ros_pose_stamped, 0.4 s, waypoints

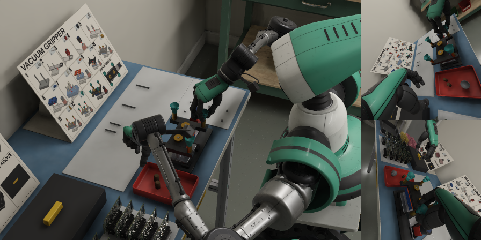R 388 -47 133, 12 -2 -99, 71 71 7, 6, tips 15 37 123, 24 57 125, 5 57 125, -10 43 56, -22 42 51. L 478 213 170, 14 8 -99, -50 87 0, 35, tips 15 -22 124, 24 -71 125, 6 -71 125, -10 -40 66, -22 -39 60. Base. Camera 28 1088 1169, 27 -70 -66, -93 -37 0
right_pose: {position: {x: 0.3881, y: -0.0466, z: 0.1333}, orientation: {x: 0.384, y: 0.921, z: 0.015, w: 0.058}}
right_gripper: {position: 0.0056}
right_thumb: {thumb_x: 0.0148, thumb_y: 0.0367, thumb_z: 0.1232}
right_index: {index_x: 0.0242, index_y: 0.0570, index_z: 0.1248}
right_middle: {middle_x: 0.0052, middle_y: 0.0575, middle_z: 0.1247}
right_ring: {ring_x: -0.0098, ring_y: 0.0431, ring_z: 0.0558}
right_little: {little_x: -0.0219, little_y: 0.0419, little_z: 0.0511}
left_pose: {position: {x: 0.4784, y: 0.2130, z: 0.1700}, orientation: {x: -0.258, y: 0.963, z: 0.022, w: 0.078}}
left_gripper: {position: 0.0347}
left_thumb: {thumb_x: 0.0150, thumb_y: -0.0217, thumb_z: 0.1244}
left_index: {index_x: 0.0237, index_y: -0.0715, index_z: 0.1252}
left_middle: {middle_x: 0.0058, middle_y: -0.0714, middle_z: 0.1250}
left_ring: {ring_x: -0.0097, ring_y: -0.0404, ring_z: 0.0658}
left_little: {little_x: -0.0217, little_y: -0.0393, little_z: 0.0598}
base: {forward: 0.0000, left: 0.0000, turn_left: 0.000}

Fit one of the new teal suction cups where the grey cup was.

right_pose: {position: {x: 0.3873, y: -0.0470, z: 0.1319}, orientation: {x: 0.383, y: 0.922, z: 0.013, w: 0.056}}
right_gripper: {position: 0.0110}
right_thumb: {thumb_x: 0.0149, thumb_y: 0.0337, thumb_z: 0.1235}
right_index: {index_x: 0.0242, index_y: 0.0601, index_z: 0.1253}
right_middle: {middle_x: 0.0051, middle_y: 0.0610, middle_z: 0.1250}
right_ring: {ring_x: -0.0099, ring_y: 0.0425, ring_z: 0.0560}
right_little: {little_x: -0.0213, little_y: 0.0415, little_z: 0.0512}
left_pose: {position: {x: 0.4788, y: 0.2129, z: 0.1701}, orientation: {x: -0.258, y: 0.963, z: 0.022, w: 0.078}}
left_thumb: {thumb_x: 0.0144, thumb_y: -0.0217, thumb_z: 0.1243}
left_index: {index_x: 0.0236, index_y: -0.0721, index_z: 0.1252}
left_ring: {ring_x: -0.0097, ring_y: -0.0404, ring_z: 0.0656}
left_little: {little_x: -0.0215, little_y: -0.0393, little_z: 0.0599}
base: {forward: 0.0000, left: 0.0001, turn_left: 0.000}
